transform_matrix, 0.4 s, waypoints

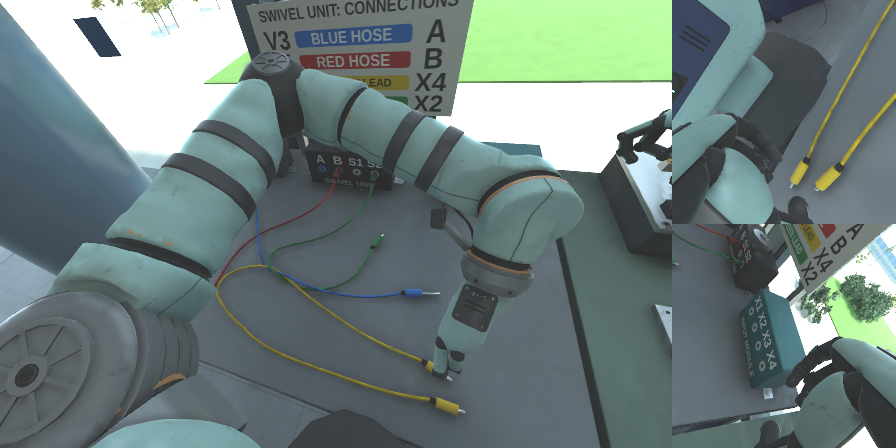R 617 -93 184, 0 0 -100, 48 87 0, 23, tips 14 15 91, 14 64 92, 6 37 62. L 324 30 72, 0 -8 -100, 100 1 0, 22, tips 14 -15 91, 13 -64 92, 6 -37 62. Base. Head 36 39. Camera 182 50 456, 47 46 -75, 57 -81 -14
right matrix: -0.875 0.484 0.001 0.617 0.484 0.875 0.001 -0.093 0.000 0.002 -1.000 0.184; gripper: 0.023; thumb: 0.014 0.015 0.091; index: 0.014 0.064 0.092; middle: 0.006 0.037 0.062
left matrix: -0.011 1.000 0.003 0.324 0.997 0.011 -0.082 0.030 -0.082 0.002 -0.997 0.072; gripper: 0.022; thumb: 0.014 -0.015 0.091; index: 0.013 -0.064 0.092; middle: 0.006 -0.037 0.062
base: 0.000 0.000 0.000
head: 0.630 0.674

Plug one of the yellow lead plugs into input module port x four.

right matrix: -0.875 0.484 0.001 0.618 0.484 0.875 0.002 -0.093 0.000 0.002 -1.000 0.184; index: 0.013 0.064 0.091
left matrix: 0.033 0.999 -0.003 0.305 0.995 -0.033 -0.094 0.018 -0.094 0.001 -0.996 0.048; index: 0.013 -0.064 0.091
